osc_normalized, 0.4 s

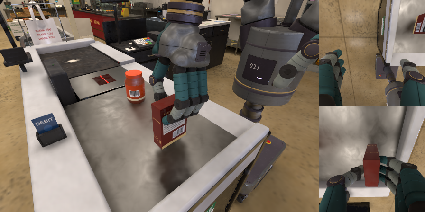R 860 47 159, 16 1 -99, 1 100 1, 40, tips 0 -35 231, 37 33 234, 0 33 234, -37 33 234. L 699 370 285, 0 0 -100, 0 -100 0, 202, tips 0 120 232, 37 -117 234, 0 -117 234, -37 -117 234. Camera 1121 344 441, -49 -66 -57, -79 61 -1

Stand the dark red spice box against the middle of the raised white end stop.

[0.091, 0.491, -0.052, 0.000, 0.000, 0.000, 0.76, 0.000, 0.000, 0.000, 0.000, 0.000, 0.000, 0.000, 0.000, 0.000, 0.000, 0.000, 0.000, -0.001, 0.001, 0.000, 0.000, 0.000, 0.000, -1.00, 0.000, 0.000, 0.000, 0.000, 0.000, 0.000, 0.000, 0.000, 0.000, 0.000, 0.000, 0.000]
